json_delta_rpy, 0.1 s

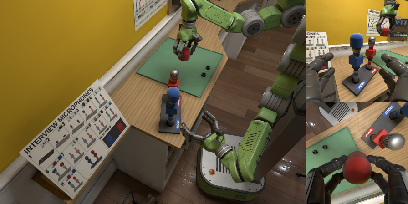R 453 -83 278, 0 -1 -100, 67 74 -1, 38, tips 19 -27 146, 18 28 146, -18 28 146, -18 -27 146. L 366 276 205, 70 -71 0, -71 -70 0, 100, tips 19 58 147, 18 -58 146, -18 -58 147, -18 58 147. Base. Camera 435 830 946, 12 -64 -76, -98 -20 0

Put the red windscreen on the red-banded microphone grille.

{"right": {"position": {"x": 5.3, "y": 18.2, "z": 5.3}, "grip": 0.19}}
